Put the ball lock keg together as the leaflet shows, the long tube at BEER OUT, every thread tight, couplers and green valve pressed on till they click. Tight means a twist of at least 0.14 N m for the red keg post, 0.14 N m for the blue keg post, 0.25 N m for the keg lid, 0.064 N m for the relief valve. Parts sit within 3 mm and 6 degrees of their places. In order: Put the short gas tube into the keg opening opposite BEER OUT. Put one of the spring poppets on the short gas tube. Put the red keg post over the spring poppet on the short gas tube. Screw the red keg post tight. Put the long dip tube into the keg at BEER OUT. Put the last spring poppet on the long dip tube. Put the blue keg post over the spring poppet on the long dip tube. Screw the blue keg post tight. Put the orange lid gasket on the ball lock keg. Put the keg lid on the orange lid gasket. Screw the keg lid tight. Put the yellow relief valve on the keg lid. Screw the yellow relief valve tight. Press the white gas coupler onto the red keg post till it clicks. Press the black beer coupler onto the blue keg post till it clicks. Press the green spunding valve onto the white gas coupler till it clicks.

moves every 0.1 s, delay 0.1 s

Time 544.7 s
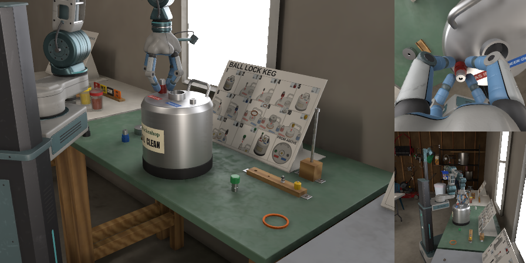C519 R472576572500600500455500411034t500474657i526500657m500527657r473500657e406485586

R500500500500443500500
R500500500500442500500
R500500500500442500500
R500500500500443500500
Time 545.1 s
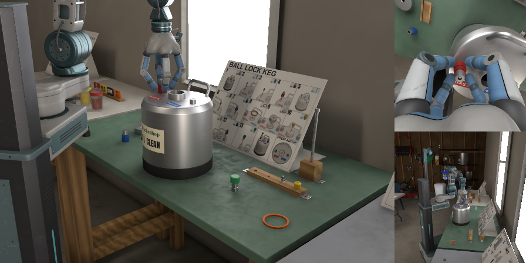C519 R472576572500600500538500408034t500474657i526500657m500526657r474500657e406485586

R500500500500443500500
R500500500500443501500
R500500500500443501500
R500500500500443500500e500502502
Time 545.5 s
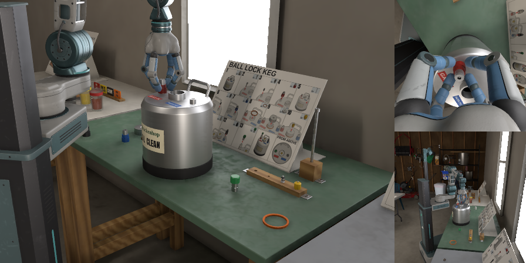C519 R472576572500600500594500467033t500474657i526500657m500526657r474500657e406485586

R500500500500443500500
R499500500500442500500
R501500499500442500500
R501500500500443500500
